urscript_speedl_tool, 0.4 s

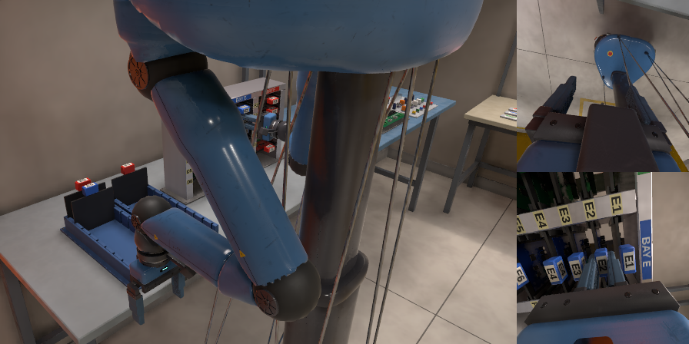R -26 546 1489, -87 -1 49, 1 -100 -1, 20. L -179 668 669, 0 100 0, 65 0 76, 94. Base. Camera 792, 2 45 89, 100 -5 0

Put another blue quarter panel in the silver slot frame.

speedl(in_tool([0.000, 0.000, 0.001, 0.01, 0.00, 0.01]), a=5) # right
rq_move(172) # right
speedl(in_tool([0.000, 0.000, 0.000, 0.00, 0.00, 0.00]), a=5) # left
rq_move(0) # left
set_base([0.000, 0.000, 0.000])
